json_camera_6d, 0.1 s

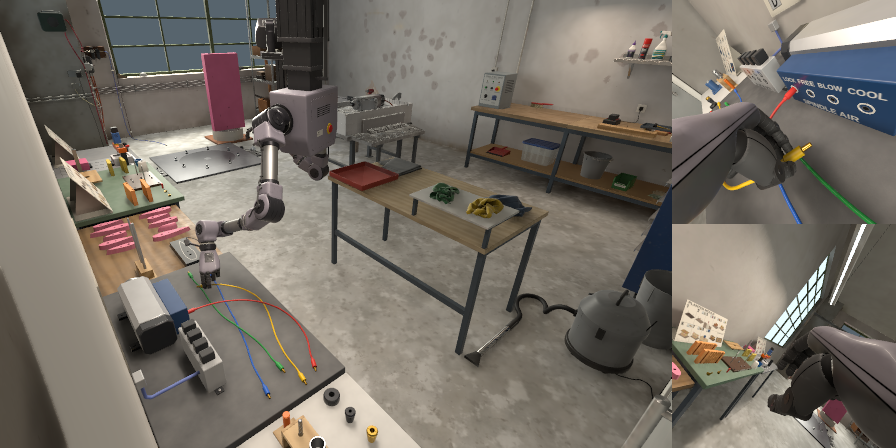R -495 -488 2139, -59 51 62, -68 -74 -4, 37, tips 15 21 125, 23 73 125, 5 73 125, -11 40 66, -27 38 59. L -522 243 1481, -8 88 47, -29 -47 83, 8, tips 15 -34 124, 21 -58 125, 5 -56 124, -12 -42 56, -28 -39 51. Base. Camera 989, 1 -88 -48
{"right": {"position": [-0.495, -0.488, 2.139], "rotation": [-0.436, 0.440, -0.785, -0.675, -0.736, -0.038], "gripper": 0.037, "thumb": [0.015, 0.021, 0.125], "index": [0.023, 0.073, 0.125], "middle": [0.005, 0.073, 0.125], "ring": [-0.011, 0.040, 0.066], "little": [-0.027, 0.038, 0.059]}, "left": {"position": [-0.522, 0.243, 1.481], "rotation": [-0.953, 0.073, -0.292, -0.292, -0.467, 0.835], "gripper": 0.008, "thumb": [0.015, -0.034, 0.124], "index": [0.021, -0.058, 0.125], "middle": [0.005, -0.056, 0.124], "ring": [-0.012, -0.042, 0.056], "little": [-0.028, -0.039, 0.051]}, "base": [0.000, 0.000, 0.000]}

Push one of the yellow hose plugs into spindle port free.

{"right": {"position": [-0.495, -0.488, 2.139], "rotation": [-0.436, 0.440, -0.785, -0.675, -0.737, -0.037], "gripper": 0.037, "thumb": [0.015, 0.020, 0.125], "index": [0.022, 0.073, 0.125], "middle": [0.005, 0.073, 0.125], "ring": [-0.011, 0.040, 0.067], "little": [-0.027, 0.038, 0.059]}, "left": {"position": [-0.524, 0.258, 1.455], "rotation": [-0.877, 0.169, -0.450, -0.477, -0.423, 0.770], "gripper": 0.000, "thumb": [0.017, -0.049, 0.118], "index": [0.020, -0.050, 0.122], "middle": [0.005, -0.049, 0.121], "ring": [-0.012, -0.042, 0.056], "little": [-0.027, -0.039, 0.051]}, "base": [0.000, 0.000, 0.000]}
